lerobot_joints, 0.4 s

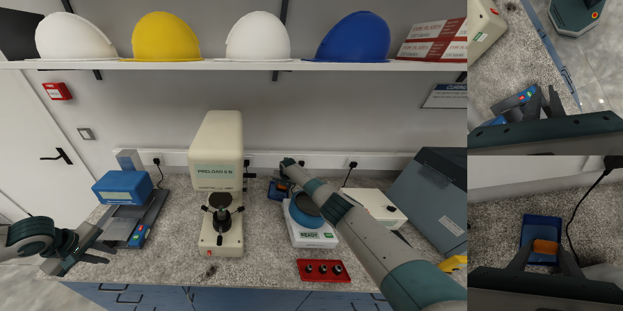R joints 62 15 -59 37 43 -64 40, 859 -284 925, 33 -11 -94, -33 -95 0, 61. L joints 38 94 -68 132 65 -52 -66, 390 463 1041, 24 -10 -96, -90 36 -26, 19. Torso joints 914. Camera 144 5 1658, 83 2 -56, 3 -100 0
{"right_j1.pos": 61.6, "right_j2.pos": 15.2, "right_j3.pos": -59.4, "right_j4.pos": 36.5, "right_j5.pos": 43.4, "right_j6.pos": -64.2, "right_j7.pos": 39.8, "right_grip.pos": 48, "left_j1.pos": 38.3, "left_j2.pos": 94.3, "left_j3.pos": -68.0, "left_j4.pos": 132.1, "left_j5.pos": 65.0, "left_j6.pos": -51.7, "left_j7.pos": -66.1, "left_grip.pos": 15, "t1.pos": 914.1}

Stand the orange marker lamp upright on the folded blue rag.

{"right_j1.pos": 60.8, "right_j2.pos": 14.2, "right_j3.pos": -59.5, "right_j4.pos": 35.3, "right_j5.pos": 42.7, "right_j6.pos": -63.0, "right_j7.pos": 40.3, "right_grip.pos": 42, "left_j1.pos": 38.3, "left_j2.pos": 94.3, "left_j3.pos": -68.0, "left_j4.pos": 132.1, "left_j5.pos": 65.0, "left_j6.pos": -51.7, "left_j7.pos": -66.1, "left_grip.pos": 15, "t1.pos": 914.1}
